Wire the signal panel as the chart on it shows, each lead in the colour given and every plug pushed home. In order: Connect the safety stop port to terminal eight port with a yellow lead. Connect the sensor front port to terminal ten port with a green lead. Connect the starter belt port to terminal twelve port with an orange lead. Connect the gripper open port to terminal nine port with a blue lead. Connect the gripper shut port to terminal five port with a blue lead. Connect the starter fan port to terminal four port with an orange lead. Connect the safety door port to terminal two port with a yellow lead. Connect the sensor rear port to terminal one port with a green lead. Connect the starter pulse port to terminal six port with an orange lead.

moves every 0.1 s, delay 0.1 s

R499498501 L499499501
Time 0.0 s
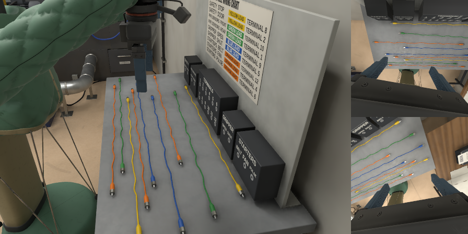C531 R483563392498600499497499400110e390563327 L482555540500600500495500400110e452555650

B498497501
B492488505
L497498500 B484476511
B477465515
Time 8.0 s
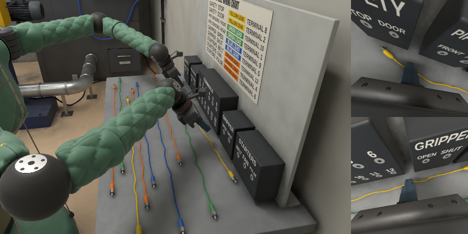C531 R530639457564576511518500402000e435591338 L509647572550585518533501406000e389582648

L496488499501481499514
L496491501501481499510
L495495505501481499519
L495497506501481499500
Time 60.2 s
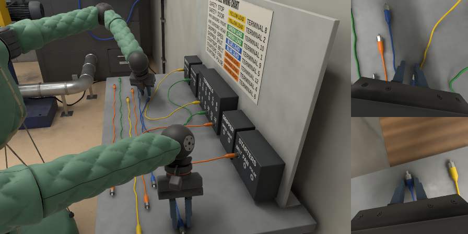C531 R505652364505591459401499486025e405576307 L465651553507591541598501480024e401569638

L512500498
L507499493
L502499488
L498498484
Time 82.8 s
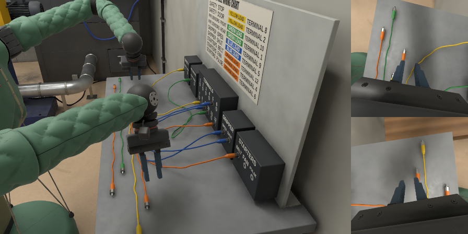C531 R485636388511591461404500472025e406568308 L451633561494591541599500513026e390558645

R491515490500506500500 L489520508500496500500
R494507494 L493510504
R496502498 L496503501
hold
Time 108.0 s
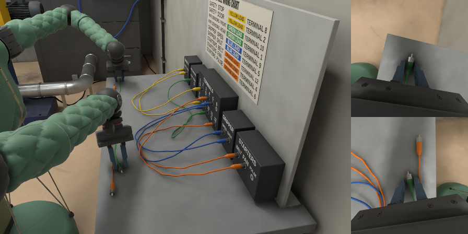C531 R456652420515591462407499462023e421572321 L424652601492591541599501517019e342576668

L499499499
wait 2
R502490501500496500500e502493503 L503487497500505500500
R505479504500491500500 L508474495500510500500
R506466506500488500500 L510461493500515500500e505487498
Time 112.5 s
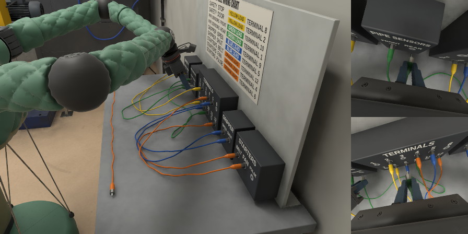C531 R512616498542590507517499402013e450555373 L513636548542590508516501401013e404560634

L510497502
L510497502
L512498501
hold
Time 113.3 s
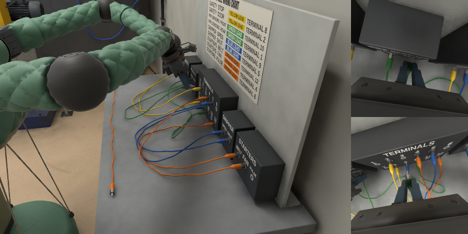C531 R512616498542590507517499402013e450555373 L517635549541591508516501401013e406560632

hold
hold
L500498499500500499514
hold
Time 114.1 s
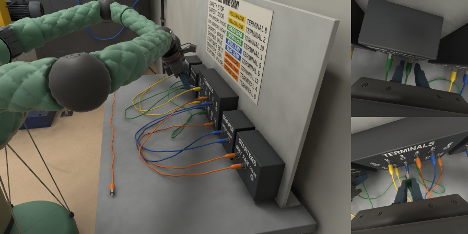C531 R513616498542590507517499402013e450555373 L518636549542590508516501401027e406560633

R498498505 L480476500500500500503
R497497517 L471475505e486490510
R496497530 L466479514
R495498539e511502540 L463484522500500501500
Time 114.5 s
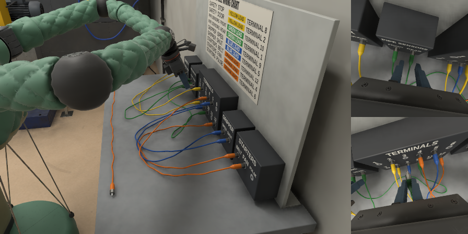C531 R512616502542591507517499402013e451555376 L510627550543590508516501401030e400556637

R495501543e511503543 L463490528
R498503541e510506543 L466495531
R502509533e509512538 L470498529500500501500
R506516522e507516527 L474499526
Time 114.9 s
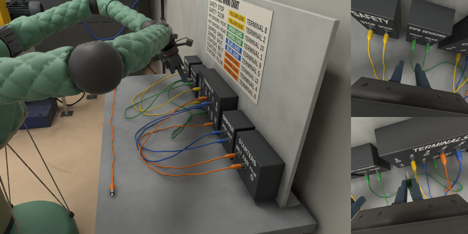C531 R511616519542591506517499402013e454554392 L495623561542590507516501401030e385556648

R507517511e506517520 L481499520
R506513505e504514513 L486499513
R503507502e503510510 L491499507
R501502500 L495498503
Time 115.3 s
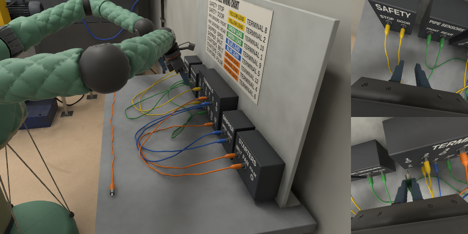C531 R514623526542591507517499402013e456558400 L486623570542591507516501401030e374559654

hold
hold
hold
hold
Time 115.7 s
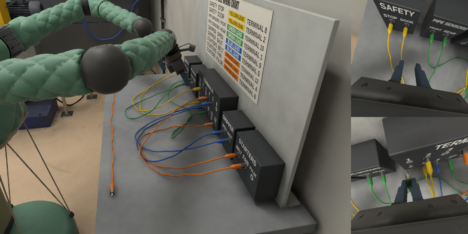C531 R514624527542590507517499402013e457559400 L485623571541591508516501401030e373559655

hold
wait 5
R505500495
R510501491501499501500
R512501493
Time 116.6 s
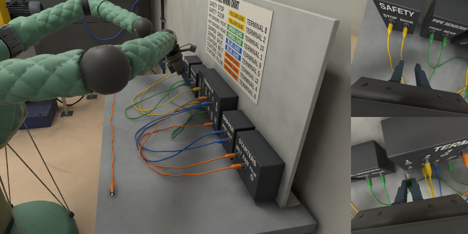C531 R516625526542591507518499402013e457559400 L485623571541591507516501401030e373559655

R510499497
R509498501
R509498501
R509499501 L499498499
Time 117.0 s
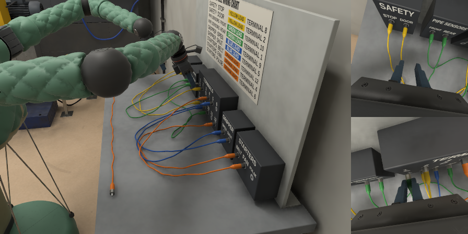C531 R520625525541591508518500402013e457560400 L485623571541591508516501401030e373559655

R510499501
hold
hold
R501500499500500498500
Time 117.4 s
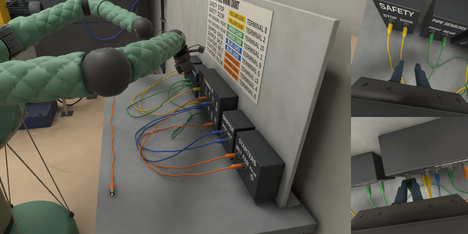C531 R522625525540591507518500402013e457561401 L485623571541591508516501401030e373559655

R498500498
R497500498
hold
hold
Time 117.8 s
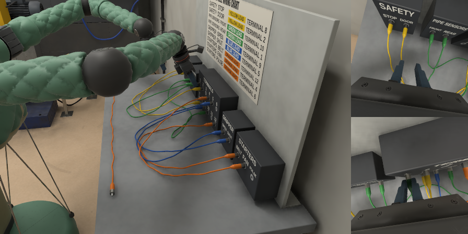C531 R522625525542590507518500402013e457561401 L486624571541591507516501401030e373559655

R497500499500500501515
R498500499500500501514
hold
hold
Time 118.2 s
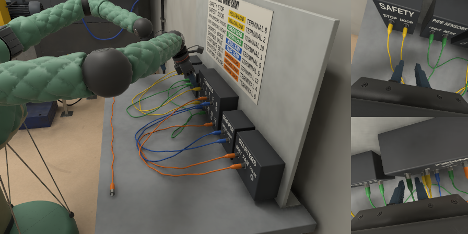C531 R522626525541591508518500402028e457561401 L485623571541591507516501401030e373559655

R497496499 L499498500500499500503
R490486498500501500500 L498500505500496500500
R483476494500503500500 L496501512500492500496
R474476481500508500503 L494502517500487500500
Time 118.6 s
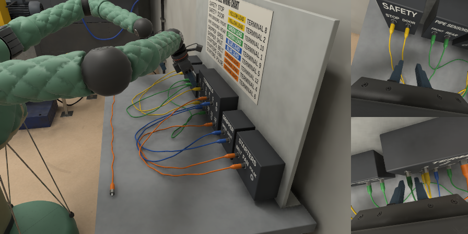C531 R520622525541591507517500402027e457560400 L485624573541591509520501402033e372559655

R468484466500514500500 L492503519500484500500
R468493453500518500500 L486504514500483500500
R471501446500519501496 L480503506501484500500
R473506444500519501500 L476503500501484500500
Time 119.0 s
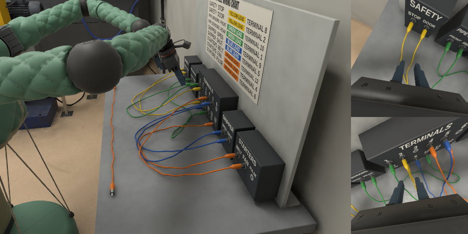C531 R507617510542591499497500400030e454553389 L481626580538591518542500409026e370561657

R474507443500520501500e490499465 L473503497500483500500
R475507446500519501500 L473503496500483500500e504500498
R475506446499519501500 L472503497500483500500e503497498
R475507446499519501500 L472501497500483500500e503498498
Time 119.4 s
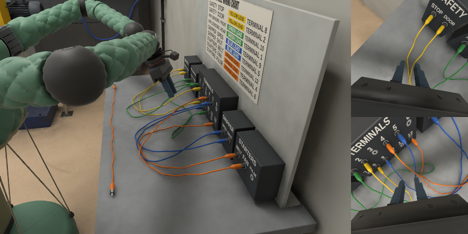C531 R497620487540591487469500405026e449552372 L470628579532591527563500423026e368561658

R476508447500520501500 L472501498500484501500
R475508445500520501500 L471502497500483501500
R476508445500519500500 L471503496500483500500
R476506444500520500500 L470503496501483500500
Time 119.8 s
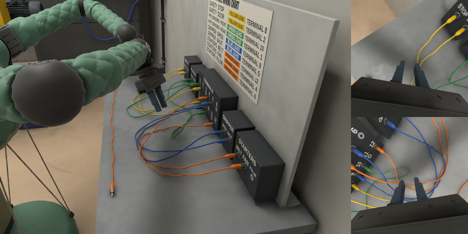C531 R487624464534591477444500417026e443553356 L458629578525591534580500440026e367561658

R475504445500520501500 L470502496501483501500
R475506446499519501500e480506466 L472502496500483501500
R476509446499519501500e479507468 L472502496500484500500
R476510447500519501500e476511465 L473502496500484500500
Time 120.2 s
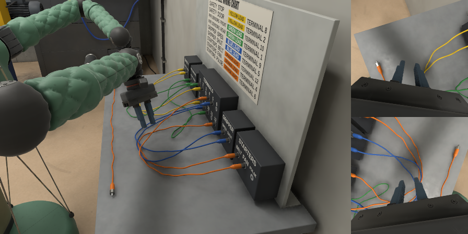C531 R477627441526591468423500436026e433556339 L446631577515591539593501462026e367562658

R475511446500519501500e473514463 L473503496500483501500
R473510445500520500500e470513463 L472503495500483501500
R473509447500520500500e469512465 L470504495500484500500
R472509448500519501500e467514466 L470506497500483500500
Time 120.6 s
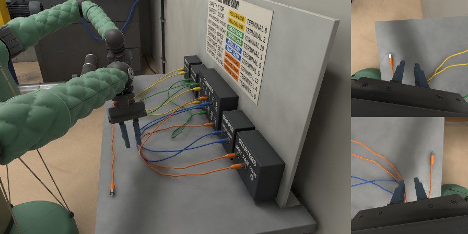C531 R467632418516591463408500461026e421560322 L435633575505591541599501486026e366563659

R473510452500517501500e467514469 L472509499500484500500
R476517460499512500500 L476516503500487501500
R481522469499507500500 L481520507500489501500
R487520480 L487517508500492500500
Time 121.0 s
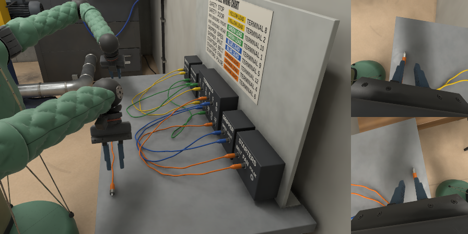C531 R456638399507591460402500481026e405566308 L424638575496591542600501507026e364566660

R492514489 L492511506500495500500
R496506496 L496504503
hold
hold
